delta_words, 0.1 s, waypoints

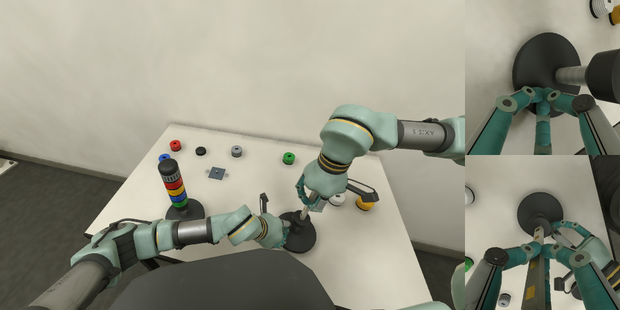R 206 452 273, 0 100 0, -94 0 -34, 2, tips 0 -10 146, 3 3 145, -10 6 146. L 160 618 264, 61 76 24, 71 -65 28, 0, tips 0 6 146, 5 -2 146, -5 -2 146. Base. Head -10 45. Camera 1392, 0 71 70, 100 0 0

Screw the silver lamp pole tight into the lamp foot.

R left 1 away 2 cw 17 open 15t502525483i484491488m517476483 L left 1 down 6 tipaway 0 open 50t500469476i462521460m537521461 B499500500 E505500
